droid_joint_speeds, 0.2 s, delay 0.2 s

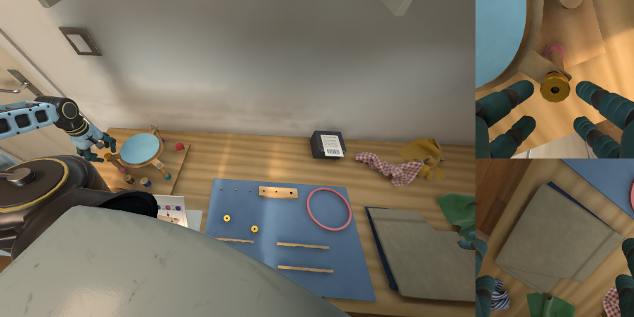R joints 86 94 -88 113 90 -88 -41, 378 -439 282, 0 0 -100, 50 87 0, 112, tips 19 -66 131, 19 66 131, -19 66 131, -19 -66 131. L joints 77 113 -109 89 92 -57 -29, 209 664 149, 0 9 -100, -100 8 0, 35, tips 18 25 131, 19 -26 131, -19 -26 131, -19 26 131. Torso joints 802. Base. Head 29 57. Camera 113 34 708, 47 26 -84, 48 -88 0

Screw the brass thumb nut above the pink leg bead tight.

[0.00, 0.00, 0.00, 0.00, 0.00, 0.00, 0.00, 0.00, 0.000, 0.000, 0.000, 0.000, 0.000, 0.000, 0.000, 0.000, 0.000, 0.000, 0.000, 0.000, -0.06, -0.01, 0.03, 0.00, 0.01, -0.04, 0.73, 0.69, 0.000, 0.000, 0.000, 0.000, 0.000, 0.000, 0.000, 0.000, 0.000, 0.000, 0.000, 0.000, 0.000, 0.000, 0.000, 0.00, 0.00, 0.00]
